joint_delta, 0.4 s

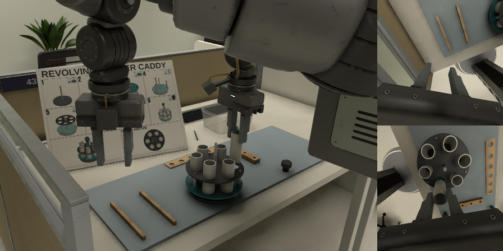R joints 97 7 -108 115 -71 -1 116, 414 -60 913, 0 0 -100, 99 -17 0, 29. L joints 108 39 -117 122 -69 4 125, 450 271 956, 0 0 -100, -71 -71 0, 40. Torso joints 752. Base. Camera -41 581 1268, 64 -66 -39, -71 -70 3

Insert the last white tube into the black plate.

R494491499491501495501492 L500501500500500500499500 B500500500
